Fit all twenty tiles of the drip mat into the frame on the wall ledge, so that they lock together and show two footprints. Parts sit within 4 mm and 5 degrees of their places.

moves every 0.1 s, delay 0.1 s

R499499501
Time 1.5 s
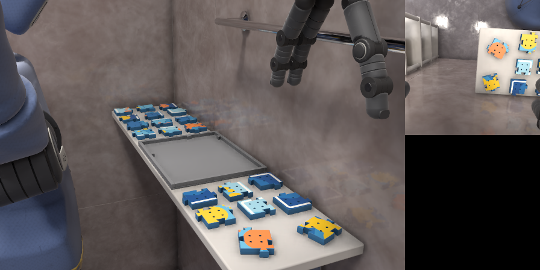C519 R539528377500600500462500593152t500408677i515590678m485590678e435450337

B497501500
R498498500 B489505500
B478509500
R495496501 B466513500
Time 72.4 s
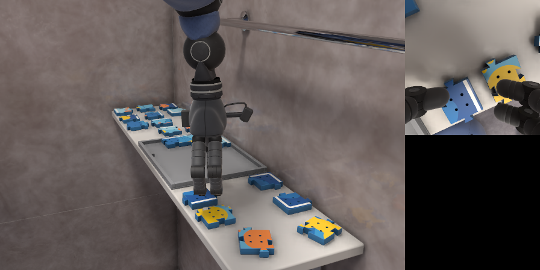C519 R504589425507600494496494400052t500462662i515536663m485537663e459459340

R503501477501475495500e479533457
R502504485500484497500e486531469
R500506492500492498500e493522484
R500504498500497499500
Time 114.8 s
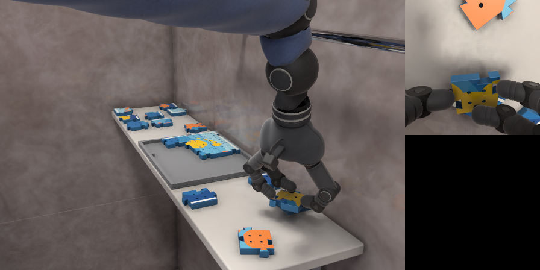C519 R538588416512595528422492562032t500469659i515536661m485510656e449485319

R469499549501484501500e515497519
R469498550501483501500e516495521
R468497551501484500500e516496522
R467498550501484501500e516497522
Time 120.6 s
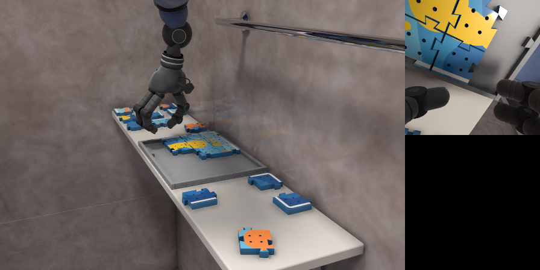C519 R469587517481598504435490425052t500462663i515537663m485536664e481468406

R476501543496465490500
R477502543497464490500
R478501543499464489500
R477502542500465489500e479483558
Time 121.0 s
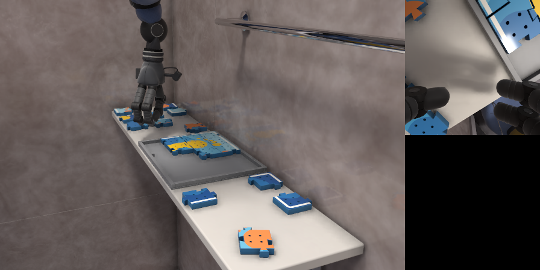C519 R461588535495600492481492402052t500462663i515537663m485536664e476459439

R477502540502465490500e478484551
R479502536503469491500
R482502530503474492500e490500526
R488503520503483495500e498509513
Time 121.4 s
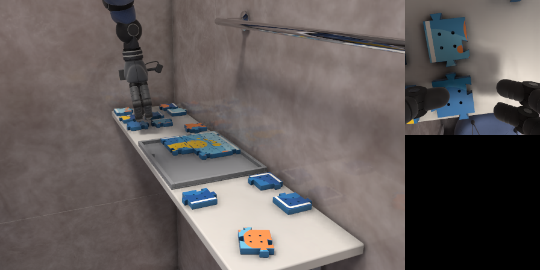C519 R452590551512599496528493404052t500462663i515537663m485536664e467452461

R492506511502490498500
R496505505501496499500
hold
hold
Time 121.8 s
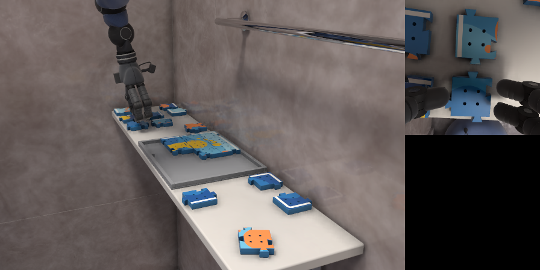C519 R450592556516599500540494409052t500462663i515537663m485536664e466454466

hold
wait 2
R499499500
R499499499
hold
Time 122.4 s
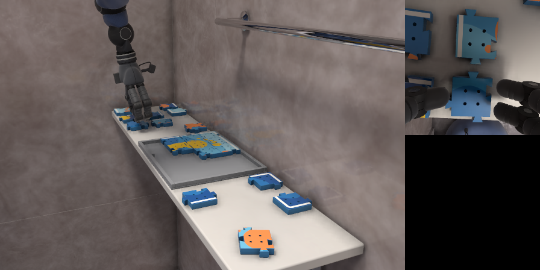C519 R450592556516599500540494409052t500462663i515537663m485536664e466454466

hold
hold
R499503502
R499507502
R499509502
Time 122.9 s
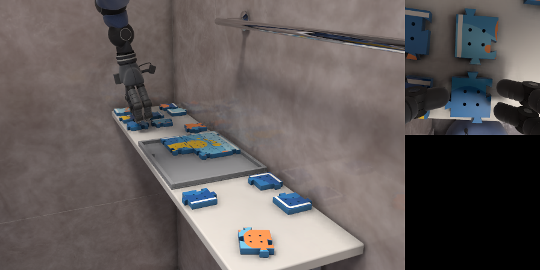C519 R450593556516599500540494408052t500462663i515537663m485536664e466455466

R500508502501501500500
R500506501
R500505500
hold
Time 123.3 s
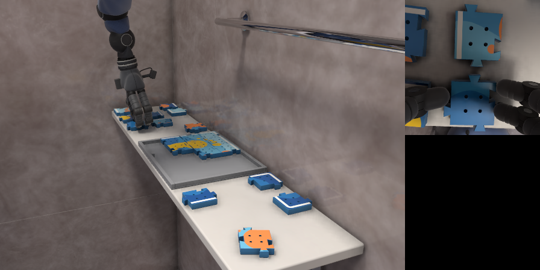C519 R450597556516599501539495408052t500462663i515537663m485537664e467458466

hold
hold
Rt500508496i500492496m500492496
Rt500512496i500488496m500488496
Rt500499499i500489497m500501500
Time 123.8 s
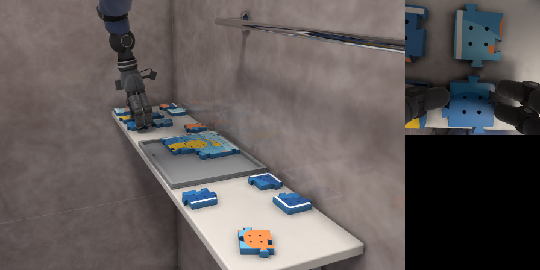C519 R450597556516599501539495408050t500463662i515535663m485536663e467458466

Rt500498501i500501500m500502501
R499501500t500499500i500505501m500501500
Rt500502499i500504499m500496497
Rt500504497i500500499m500496497
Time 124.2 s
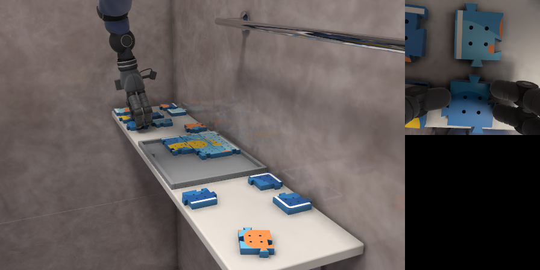C519 R450597556516599501539495408046t500464661i515530661m485535662e467458466

R499499501
hold
hold
Rt500503498i500499499m500496499
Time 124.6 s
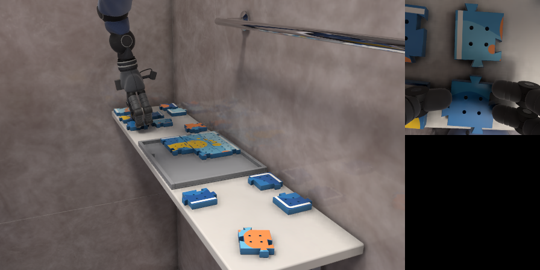C519 R450597556516599501539495408044t500465659i515531660m485534660e467458467

R498498500t500504498
R498497500i500498499m500495498
R499495500t500505498m500494498
R500493501t500506499i500497500m500492498
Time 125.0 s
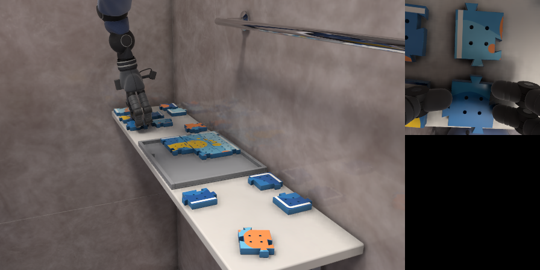C519 R450597556516599501539495408044t500466659i515530659m485534661e467458466

R499492501t500507498
R499490500i500497500m500491498
R499489500t500508497i500497499m500490496
R499491501m500489496
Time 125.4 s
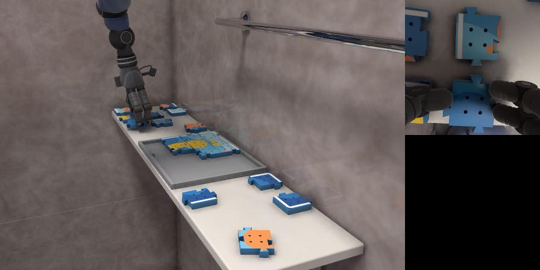C519 R450594556516599501539495408041t500467659i515527659m485535661e467456466

hold
R499498500t500509497i500498500m500487496
R499499500
Rt500510496i500498499m500486495
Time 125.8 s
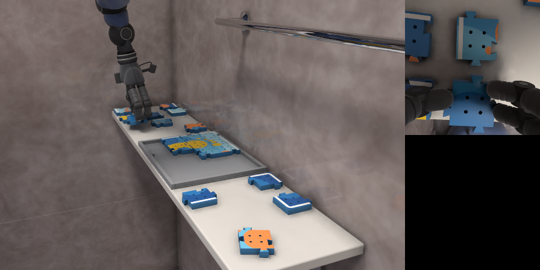C519 R450592556516599501539495408040t500467659i515524658m485535662e467455465

R500497499
R501492497
R507489488499500500500
R516491476
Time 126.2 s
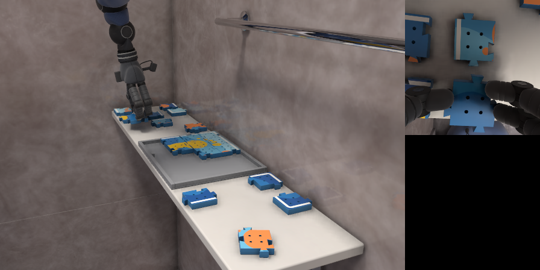C519 R451590555516599501539495408039t500467659i515523657m485536662e467454464

R525495465499499501500
R528497458e513496457
R529498454499500501500e512496454
R530498451498500501500e512497450
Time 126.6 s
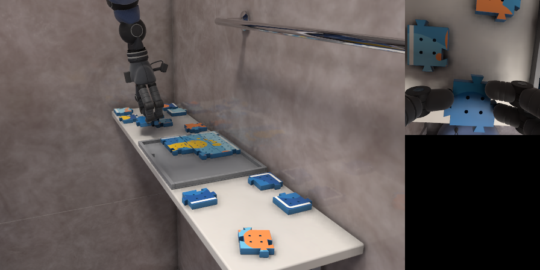C519 R462588539515599500540494409039t500468659i515523657m485536662e471452450

R530498451498499502500e510499451
R532498451e508499450
R531498453498500501500e506499453
R531497452e504500453
